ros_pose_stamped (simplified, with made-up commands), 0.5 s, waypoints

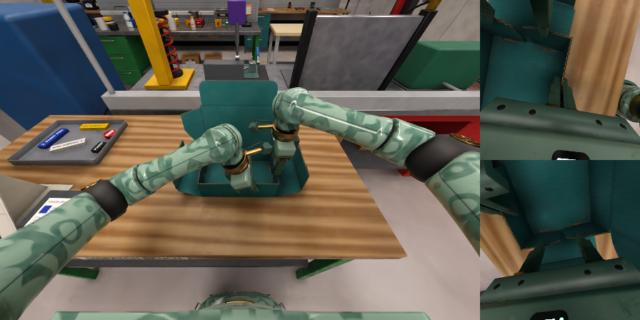R 500 -120 88, 1 1 -100, 100 1 1, 63. L 423 -45 59, 0 -42 -91, -100 0 0, 3. Base. Head 0 48. Camera 147 0 497, 67 0 -75, 0 -100 0
right_pose: {position: {x: 0.5002, y: -0.1198, z: 0.0880}, orientation: {x: 0.704, y: 0.710, z: 0.006, w: 0.001}}
right_gripper: {position: 0.0634}
left_pose: {position: {x: 0.4227, y: -0.0450, z: 0.0587}, orientation: {x: 0.691, y: -0.690, z: 0.151, w: 0.150}}
left_gripper: {position: 0.0027}
base: {forward: 0.0000, left: 0.0000, turn_left: 0.000}
head: {pan: 0.001, tilt: 0.843}

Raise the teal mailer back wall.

right_pose: {position: {x: 0.5025, y: -0.1205, z: 0.0814}, orientation: {x: 0.704, y: 0.710, z: -0.001, w: 0.000}}
right_gripper: {position: 0.0641}
left_pose: {position: {x: 0.4250, y: -0.0451, z: 0.0698}, orientation: {x: 0.695, y: -0.688, z: 0.148, w: 0.146}}
left_gripper: {position: 0.0188}
base: {forward: 0.0002, left: -0.0001, turn_left: 0.000}
